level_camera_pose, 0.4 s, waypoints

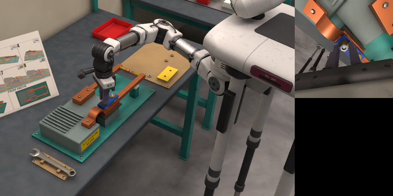R -125 1050 1268, 0 100 -1, -46 1 89, 24. Base. Camera 2044, 3 63 77, 100 -5 0
R469762567500600499454501589024 B500500500

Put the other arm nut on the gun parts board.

R469762567500600499521501598024
